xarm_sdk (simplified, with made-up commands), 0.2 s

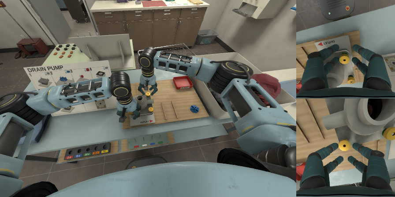R 507 -68 119, 0 0 -100, 24 97 0, 32, tips 19 -25 131, 19 24 131, -19 13 128, -19 -14 128. L 368 45 119, 0 0 -100, 24 97 0, 31, tips 19 24 131, 19 -23 131, -19 -25 131, -19 25 131. Base. Head -9 54. Camera 127 -11 583, 57 -9 -82, -15 -99 0
right.set_servo_cartesian([507.3, -68.5, 119.1, -179.9, -0.3, 166.1])
right.set_gripper_position(246)
right.move_thumb(18.8, -24.6, 130.7)
right.move_index(18.6, 23.9, 130.8)
right.move_middle(-18.6, 13.2, 128.0)
right.move_ring(-18.6, -13.5, 127.9)
left.set_servo_cartesian([368.3, 44.9, 118.9, -179.8, 0.0, 166.4])
left.set_gripper_position(233)
left.move_thumb(18.6, 23.9, 130.6)
left.move_index(18.6, -22.9, 130.8)
left.move_middle(-18.6, -24.9, 130.8)
left.move_ring(-18.6, 24.7, 130.7)
base.move(0.0, 0.0, 0.0)
head.move(-8.7, 54.5)

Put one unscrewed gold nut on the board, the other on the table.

right.set_servo_cartesian([501.2, -78.4, 119.5, -179.9, 0.0, 129.2])
right.set_gripper_position(256)
right.move_thumb(18.8, -24.6, 130.5)
right.move_index(18.6, 25.0, 130.8)
right.move_middle(-18.6, 22.9, 129.8)
right.move_ring(-18.6, -22.7, 129.8)
left.set_servo_cartesian([373.4, 54.9, 119.5, -179.8, 0.2, 129.2])
left.set_gripper_position(254)
left.move_thumb(18.6, 24.4, 130.6)
left.move_index(18.6, -25.1, 131.1)
left.move_middle(-18.6, -25.0, 130.8)
left.move_ring(-18.6, 26.2, 130.7)
base.move(-0.1, 0.0, 0.0)
